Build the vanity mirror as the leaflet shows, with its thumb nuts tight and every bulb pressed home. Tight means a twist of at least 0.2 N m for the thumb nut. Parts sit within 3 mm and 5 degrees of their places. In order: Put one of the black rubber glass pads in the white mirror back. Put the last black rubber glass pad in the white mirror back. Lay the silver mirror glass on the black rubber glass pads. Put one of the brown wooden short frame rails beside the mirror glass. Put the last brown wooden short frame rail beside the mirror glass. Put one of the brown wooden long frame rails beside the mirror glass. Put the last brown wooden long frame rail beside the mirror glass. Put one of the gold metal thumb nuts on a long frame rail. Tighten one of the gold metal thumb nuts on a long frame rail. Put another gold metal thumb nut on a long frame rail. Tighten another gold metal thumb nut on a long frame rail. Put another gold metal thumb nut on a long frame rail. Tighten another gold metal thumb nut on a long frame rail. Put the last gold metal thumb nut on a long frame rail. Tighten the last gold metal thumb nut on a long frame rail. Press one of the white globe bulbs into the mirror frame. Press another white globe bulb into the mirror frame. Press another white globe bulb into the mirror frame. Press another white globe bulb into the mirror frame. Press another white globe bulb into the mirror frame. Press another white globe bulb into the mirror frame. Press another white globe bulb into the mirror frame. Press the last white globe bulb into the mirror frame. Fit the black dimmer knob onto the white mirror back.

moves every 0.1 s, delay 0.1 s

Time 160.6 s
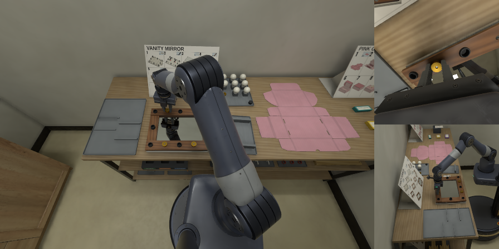C558 R470672377500600500596500472025e506564317

R501500499500559500500
R501500500500559500500
R501499500500559500500
R501499500500558500500
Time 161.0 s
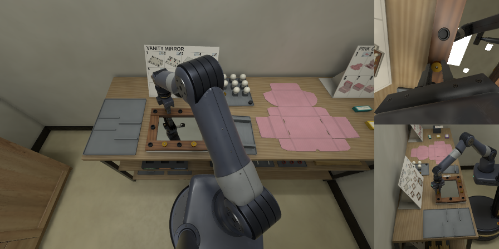C558 R471672377500600500537500407025e506564317

R500499500500559500500
R500499500500559500500
R500499500500558500500
R501499501500559500500
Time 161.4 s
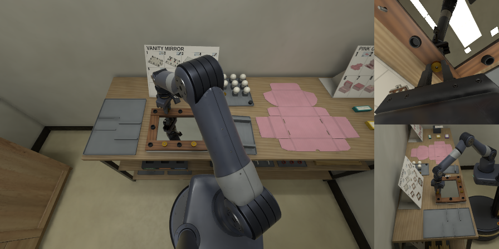C558 R471672376500600500451500413025e506564317

R501500501500559500500
R501500501501559500500
R501500501501559500500
R501500501501560500500
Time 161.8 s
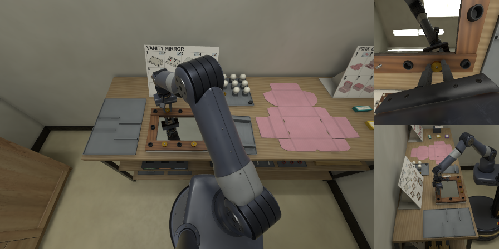C558 R470672376500600500401500483025e506564317

R501500501500559500500
R502500501500559500500
R502500501500559500500
R502500501500559500500
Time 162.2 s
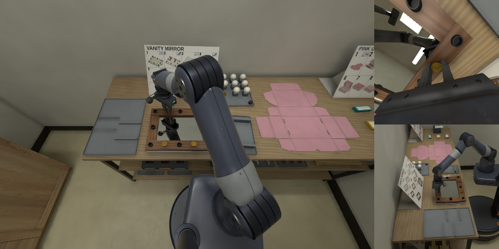C558 R470672376500600500426500567025e506564317

R502500500500559499500
R502500500500559499500
R502500500500559499500
R502500500500559500500
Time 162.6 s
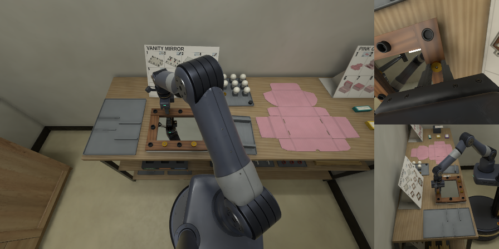C558 R470672376500600500506500600025e506564317

R502500500500554500500
R502500500500533500500
R502500500500512500500
hold
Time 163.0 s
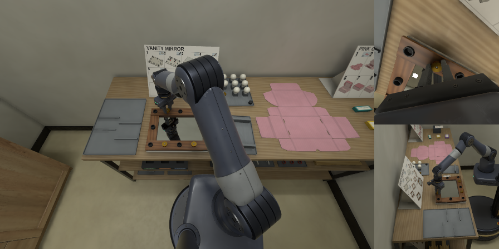C558 R470672377500600500571500570025e506564317

hold
R502499500500475500515
R502499500500450499510
R502499500501441500500
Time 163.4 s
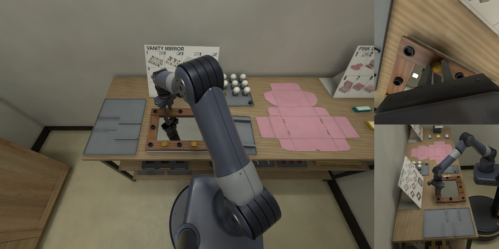C558 R470672377500600500562500579025e506564317

R500499499500440500500
R500499499500441500500
R500500499500441500500
R501499499500441500500
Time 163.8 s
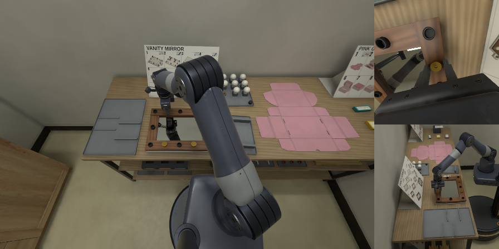C558 R470672377500600500478500598035e506564317

R501499499500441500500
R501499499500442500500
R501499499500442500500
R501499499500440500500
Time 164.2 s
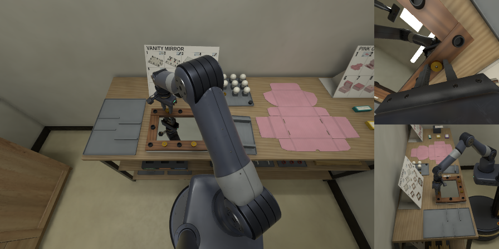C558 R471672377500600500410500544035e506564317

R501499499500440500500
R500499499500441500500
R500499499500441500500
R500500499500441500500
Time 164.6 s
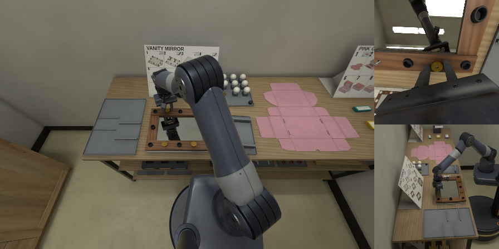C558 R471672377500600500410500457035e506564317

R501500499500441500500
R501499499500441500500
R501499499500440500500
R501499499500441500500
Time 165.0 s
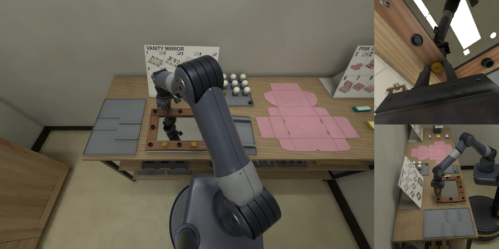C558 R470672377500600500478500402035e506564317

R501499499500442500500
R501499500501442500500
R501499500501442500500
R500498499500441500500
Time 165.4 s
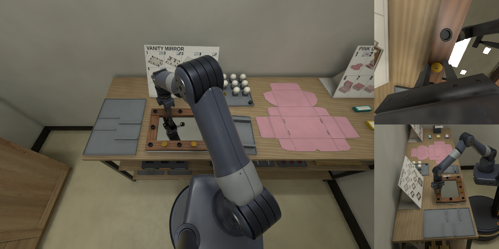C558 R471672377500600500562500422035e506564317

R500498499500440500500
R501499499500441500500
R501499499500446500500
R501499499500466500500
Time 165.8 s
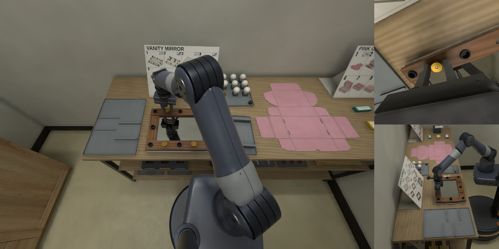C558 R471672377500600500600500500035e506564317

R500499499500492500482
R500499499500523500500
R501499499500548500500
R501499499500557500500
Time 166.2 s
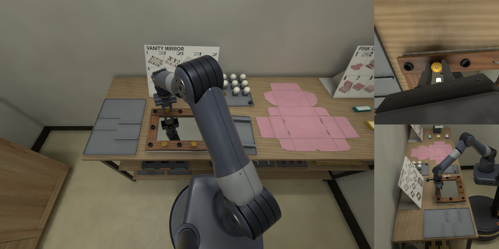C558 R470672376500600500599500514025e506564317

R501499499500558500500
R501500499500560500500
R501500499500560500500
R501500499500558500500
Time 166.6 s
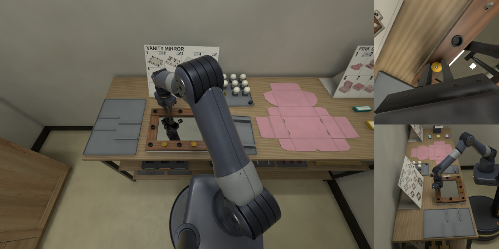C558 R470672377500600500574500433025e506564317

R501500500500559500490
R501500500500559500500
R501500500500559500500
R501500500500558500500
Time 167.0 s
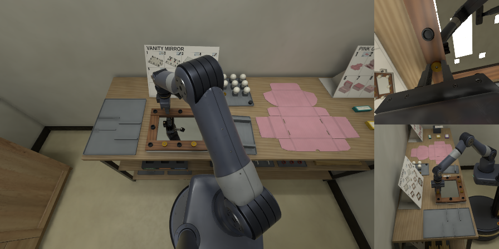C558 R470672377500600500493500400025e506564317

R501500500500559500500
R501500500500559500500
R501500500500559500500
R501500500500560500500
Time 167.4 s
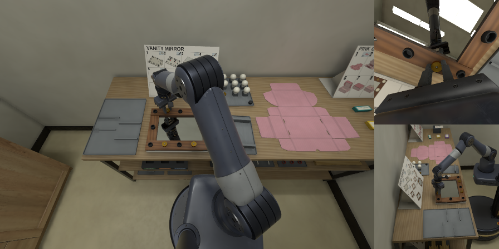C558 R471672376500600500419500442025e506564317

R501500500500559500500
R501500500500559500500
R501500500500558500500
R501500500500559500500
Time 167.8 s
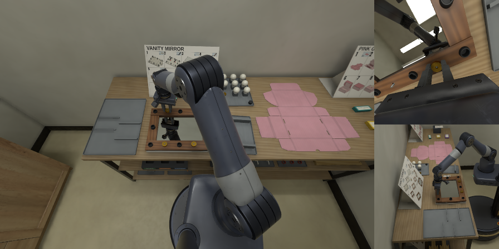C558 R470672376500600500404500528025e506564317

R501500500500559500500
R501500500500559500500
R502500500500560500500
R502500500500560500500
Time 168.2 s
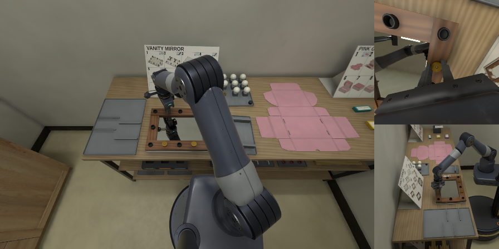C558 R470672376500600500461500592025e506564317

R502500500500559500500
R502500500500559500500
R502500500500555500500
R502500500500534500500
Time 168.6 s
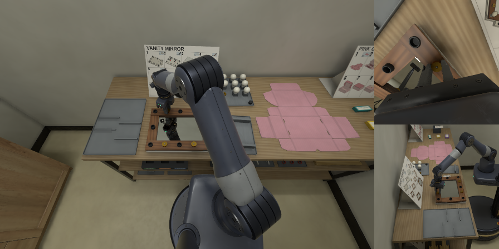C558 R470672377500600500548500587025e506564317

R501500500500512500500
hold
hold
R502500499500477500514
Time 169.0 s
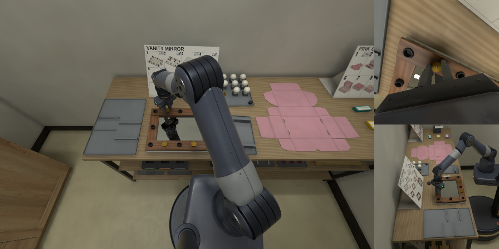C558 R470672377500600500573500569025e506564317

R502500499500453500510
R501500500500445500500
R500499500500446500500
R501499499500445500500
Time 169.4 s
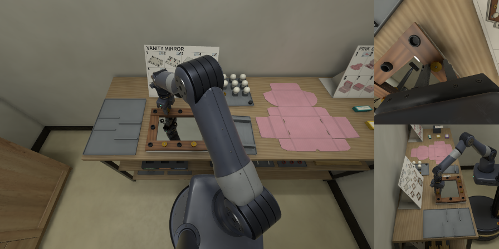C558 R471672377500600500526500597035e506564317

R501499499500445500500
R501499499500446500500
R501499499500446500500
R501499499500446500500
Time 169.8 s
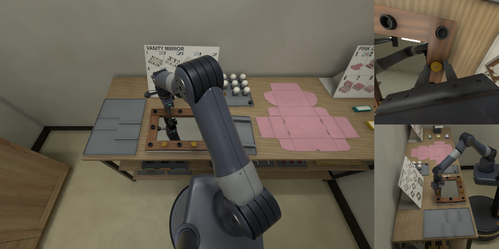C558 R471672377500600500446500584035e506564317

R501499499500445500500
R501499499500446500500
R501499499500445500500
R500499499500445500500
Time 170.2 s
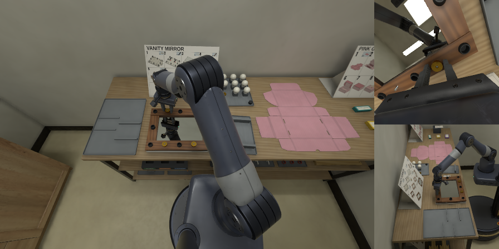C558 R471672377500600500401500517035e506564317

R500499499500446500500
R501499499500446500500
R501500499500446500500
R501499500500445500500
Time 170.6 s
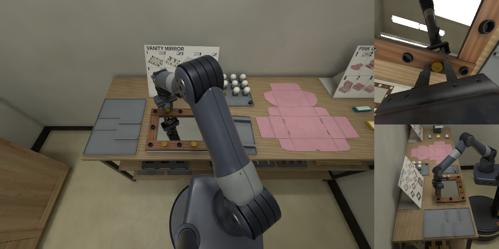C558 R471672377500600500421500439035e506564317

R500499500500445500500
R501499499500446500500
R501499499500446500500
R501499499501445500500
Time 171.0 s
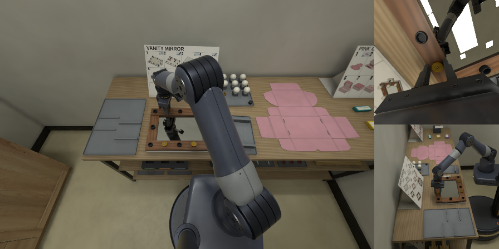C558 R471672377500600500492500400035e506564317

R500499499501450500500
R500499499500468500500
R501499499500493500478
R501499499500522500500
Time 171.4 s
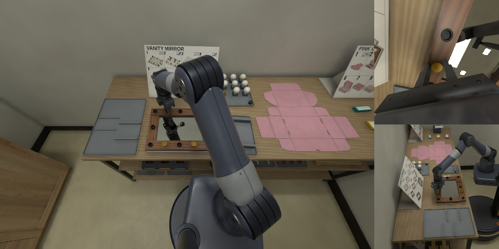C558 R471672377500600500557500418035e506564317

R501499499500545500500
R501499499500553500500
R501499499500556500500
R501499500500556500500
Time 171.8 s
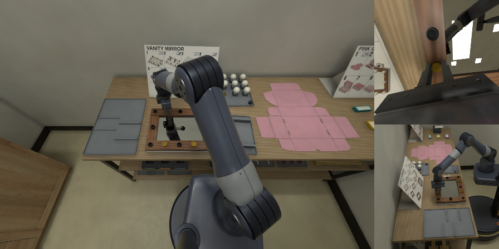C558 R471672376500600500506500400025e506564317

R500499500500556500500
R500499500501555500500
R500499501501555501500
R500499501501555501500
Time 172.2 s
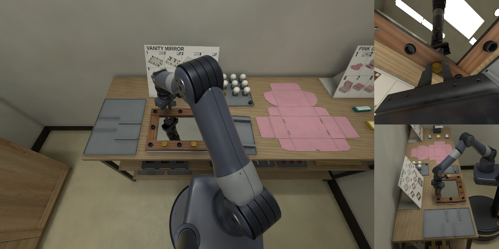C558 R471672376500600500429500429025e506564317

R501499501500556500500
R501499501500556500500
R501499501501556500500
R502499501501555500500
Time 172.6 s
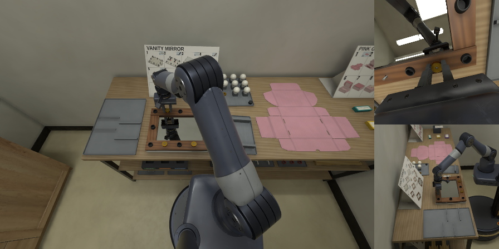C558 R471672376500600499400500506025e506564317

R502499501501556500500
R502499501501556500500
R502499500500557500500
R501499499500556500500
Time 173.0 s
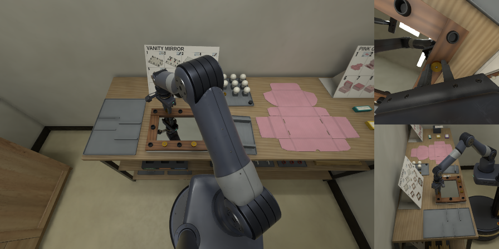C558 R471672377500600500437500578026e506564317

R501499499500555500500
R500500500500557500500
R500499500500553500500
R500499500501532500500
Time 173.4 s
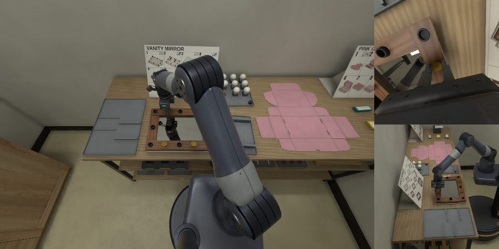C558 R471672376500600499517501598026e506564317

R501499500501512500500
hold
hold
R501499500500500500515
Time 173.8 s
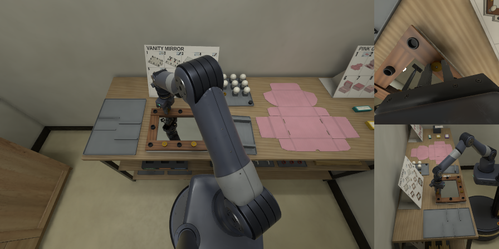C558 R471672376500600500545500590025e506564317

R501499500500500500511
hold
hold
R501498499
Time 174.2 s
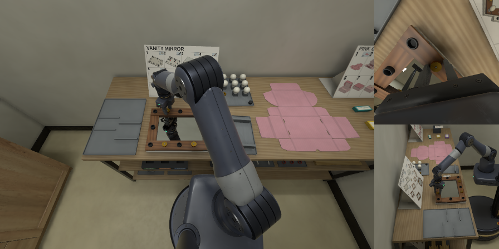C558 R471672377500600500545500589036e506564317

R503488500500499500500
R508476503500496500500
R523470510500486500500
R540473518500474500500
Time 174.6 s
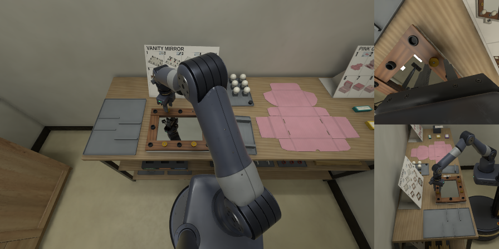C558 R473666378500600500540500592036e507562316

R553484524500465500500
R558495527500459500500
R560500527500457500500
R561499528500456500500
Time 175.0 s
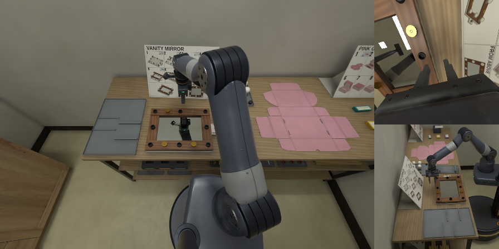C558 R496660389500600500486500599036e518559319

R561499528500456500500
R561500527501456500500
R561499526501456500500
R562498526500456499500
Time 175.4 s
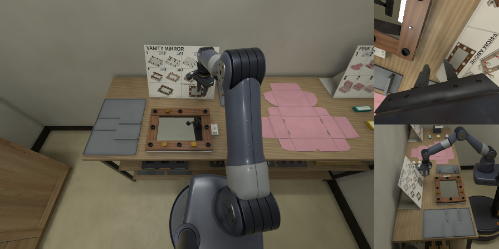C558 R523660402499600500428499569036e531563325

R560499527500456499500
R558502526501457500500
R553511523501465500500
R546521519500474500500
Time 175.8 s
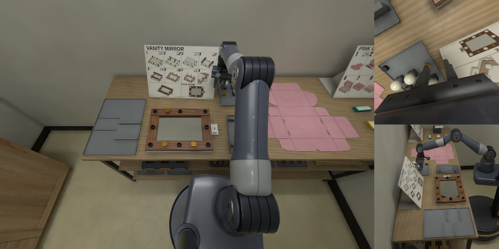C558 R548661414499600500401499512036e544573333

R530525513500485499500
R516521507501494499500
R505510502
hold
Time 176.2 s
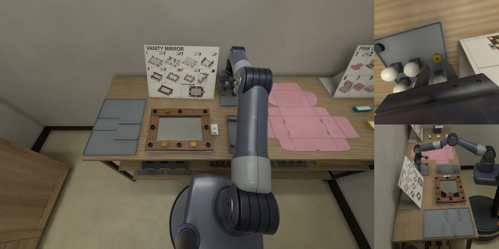C558 R560671419500600500400500493036e551586338

R500499499
hold
R500500499
R499507499
R498514498
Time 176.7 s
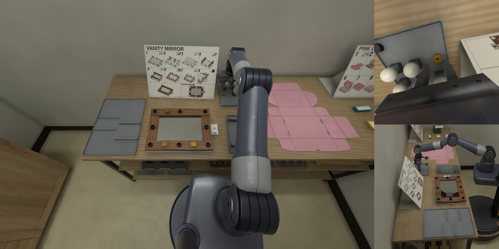C558 R560671419500600500400500493036e551586338

R499517498
R499516498
R500514498
R500510499
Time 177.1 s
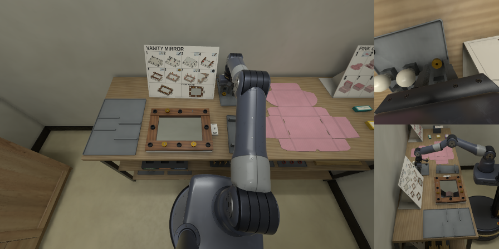C558 R559680418500600500400500493036e551590340

R500505499
R500501499
hold
R500499499500500500463
hold
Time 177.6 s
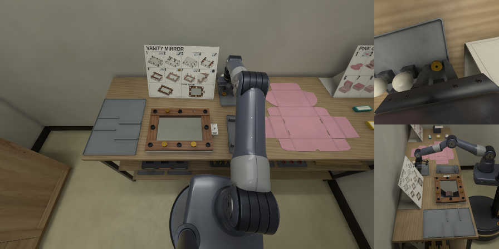C558 R559681418500600500400500493036e551591340

hold
hold
hold
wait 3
R501488499
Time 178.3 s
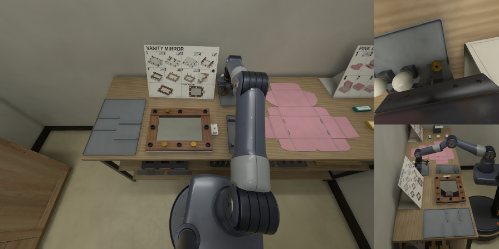C558 R559681418500600500400500493025e551591340

R500477499500498500500
R493469494500488500500
R485467488500475500500
R478475482500462500500
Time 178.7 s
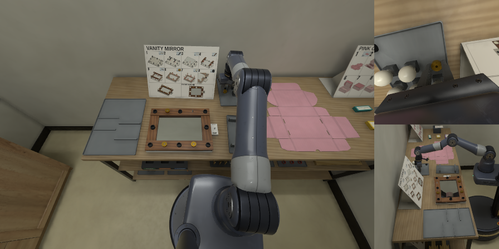C558 R558673418500600500401500485025e550585338

R473488477500453500500
R470497474499449500500
R469498473499447500500
R469499474500448500500
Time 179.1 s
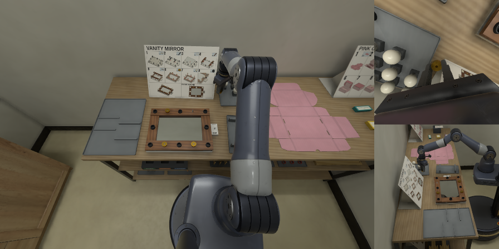C558 R546667409500600500432500427025e544572332

R469499474500447501500
R470499474500447500500
R469498474500447500500
R469498474500448500500
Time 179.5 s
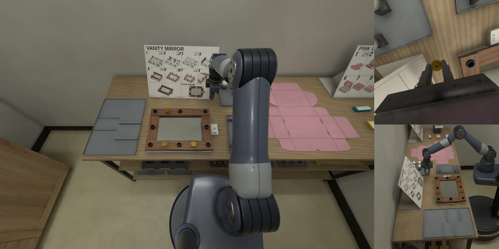C558 R533667397500600500506500400025e537563326

R470498474500447500500
R470498475500447500500
R469498475499447500500
R470498476499450500500
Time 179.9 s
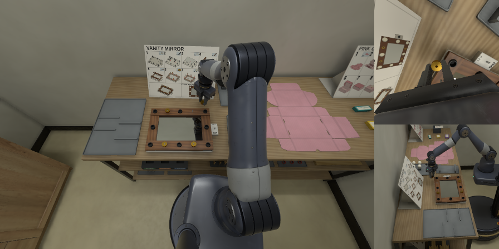C558 R519666386500600500576500435025e531557319

R473499478500455501500
R480499483500465501500
R488499489500478500500
R494498495500489500500
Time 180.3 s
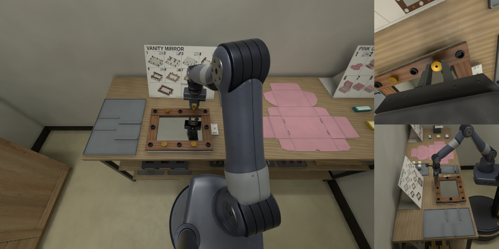C558 R507666378500600500600500496025e525553315

hold
R501499499
hold
hold
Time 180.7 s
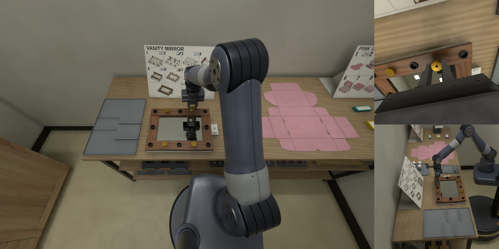C558 R506666376500600500600500506025e524553314

R502502500
R503505500500500501500
R503506500
R502506499
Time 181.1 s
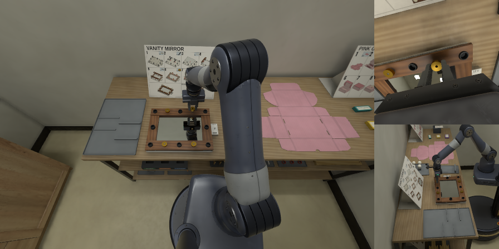C558 R506668376500600500600500506025e525553315

R501507499
R501506499500504500500
R501503499500525500500
R501501499500547500500
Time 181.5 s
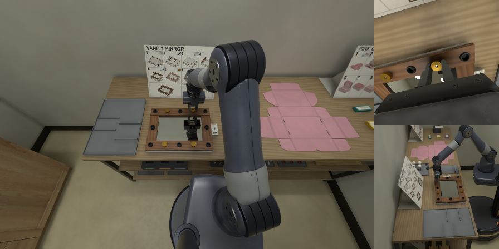C558 R506670376500600500600500498025e524555316

R501501499500557500500
R501501499500559500500
R501501499499559500500
R501501499499559500500
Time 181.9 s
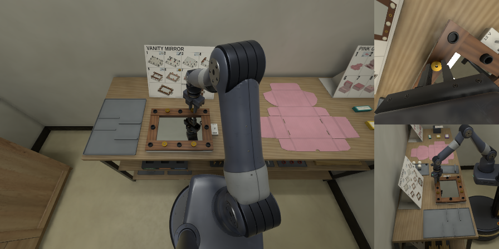C558 R506670377499600500564500423025e524555316

R501501499500559500500
R501501499500560500500
R501501499499559500500
R501501499499560500500
